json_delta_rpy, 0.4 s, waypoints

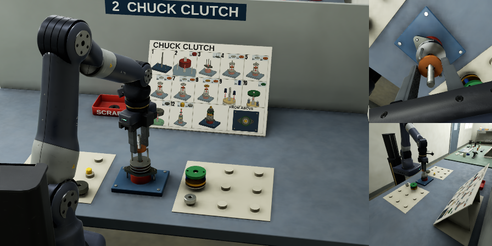R 418 -164 128, 0 0 -100, 83 -56 0, 38. Base. Camera -1091 -385 1012, 88 5 -47, 6 -100 0

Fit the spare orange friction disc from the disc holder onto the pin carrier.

{"arm": {"position": {"x": 0.0, "y": 0.0, "z": -6.0}, "grip": 0.23}, "base": {"forward": 0.0, "left": -0.1, "turn_left": 0.0}}
